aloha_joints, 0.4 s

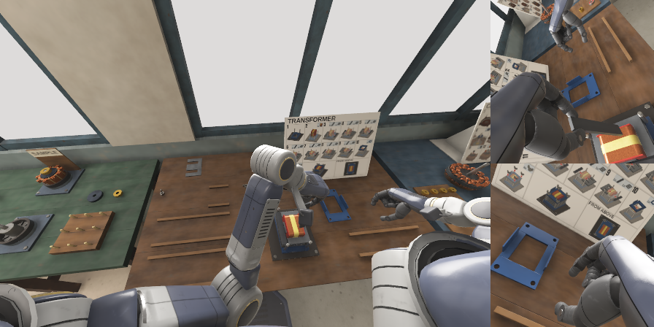R joints -59 -54 102 96 82 -77 -29, 307 -500 917, 1 19 -98, 100 -1 1, 24, tips 15 20 124, 15 74 125, 6 44 74, -10 41 66, -21 39 59. L joints -75 46 31 96 1 -104 -36, 309 -211 1014, 1 -5 -100, -13 99 -5, 5, tips 15 -33 124, 15 -62 125, 7 -45 62, -10 -43 56, -22 -41 51. Torso joints 594. Base. Camera 109 -11 1455, 65 -7 -76, -10 -99 0
[-1.303, 0.798, 0.533, 1.682, 0.024, -1.812, -0.633, 0.06, 0.015, -0.033, 0.124, 0.015, -0.062, 0.125, 0.007, -0.045, 0.062, -0.010, -0.043, 0.056, -0.022, -0.041, 0.051, -1.029, -0.935, 1.789, 1.677, 1.430, -1.336, -0.511, 0.25, 0.015, 0.020, 0.124, 0.015, 0.074, 0.125, 0.006, 0.044, 0.074, -0.010, 0.041, 0.066, -0.021, 0.039, 0.059, 0.594, 0.000, 0.000, 0.000]

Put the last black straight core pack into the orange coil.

[-1.301, 0.842, 0.504, 1.553, 0.060, -1.760, -0.671, 0.00, 0.016, -0.043, 0.121, 0.017, -0.050, 0.121, 0.007, -0.045, 0.062, -0.010, -0.043, 0.056, -0.021, -0.041, 0.051, -1.029, -0.934, 1.788, 1.678, 1.430, -1.336, -0.511, 0.25, 0.016, 0.020, 0.124, 0.015, 0.074, 0.125, 0.006, 0.044, 0.074, -0.010, 0.041, 0.066, -0.021, 0.039, 0.059, 0.594, 0.000, 0.000, 0.000]
